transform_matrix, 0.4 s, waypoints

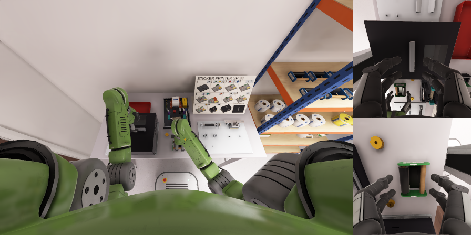R 347 -19 50, 0 0 -100, -100 -1 0, 79, tips 19 -48 146, 18 48 147, -18 47 146, -18 -47 147. L 413 254 188, 0 0 -100, 100 0 0, 46, tips 18 31 147, 18 -31 146, -18 -31 147, -18 31 146. Base. Head 0 60. Camera 99 1 825, 50 0 -87, 0 -100 0
right matrix: 0.007 -1.000 0.004 0.347 -1.000 -0.007 -0.002 -0.019 0.002 -0.004 -1.000 0.050; gripper: 0.079; thumb: 0.019 -0.048 0.146; index: 0.018 0.048 0.147; middle: -0.018 0.047 0.146; ring: -0.018 -0.047 0.147
left matrix: -0.003 1.000 -0.001 0.413 1.000 0.003 -0.001 0.254 -0.001 -0.001 -1.000 0.188; gripper: 0.046; thumb: 0.018 0.031 0.147; index: 0.018 -0.031 0.146; middle: -0.018 -0.031 0.147; ring: -0.018 0.031 0.146
base: 0.000 0.000 0.000
head: 0.002 1.048

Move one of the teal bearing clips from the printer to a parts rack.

right matrix: -0.263 -0.965 0.001 0.374 -0.965 0.263 -0.002 -0.028 0.002 -0.002 -1.000 0.072; gripper: 0.062; thumb: 0.019 -0.038 0.146; index: 0.018 0.036 0.147; middle: -0.018 0.035 0.146; ring: -0.018 -0.035 0.147
left matrix: -0.003 1.000 0.002 0.413 1.000 0.004 -0.002 0.254 -0.002 0.002 -1.000 0.188; index: 0.018 -0.032 0.146; middle: -0.018 -0.032 0.146
